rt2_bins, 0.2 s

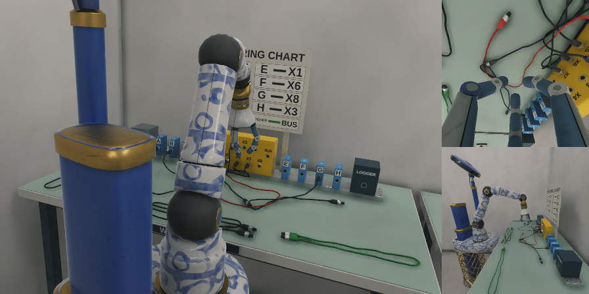R 532 157 165, 16 -5 -99, 99 6 15, 28, tips 0 -22 147, 19 11 146, -19 11 147. Base. Camera -491 -396 545, 81 50 -31, 54 -84 6

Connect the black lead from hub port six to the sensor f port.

0 120 126 124 117 141 193 204 128 128 128 128 128 128 128 128 128 128 128 128
